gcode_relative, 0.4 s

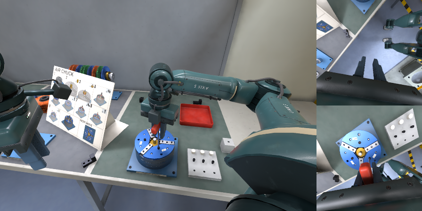R 385 -271 156, -1 4 -100, -89 -46 -1, 17. L 399 31 259, 0 0 -100, -96 27 0, 22. Base. Head -37 34. Camera 100 -53 521, 66 -50 -57, -60 -80 0

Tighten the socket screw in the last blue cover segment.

T1 G91 G1 X1.5 Y1.9 Z0.0 A-0.4 B0.1 C50.1 S0.5
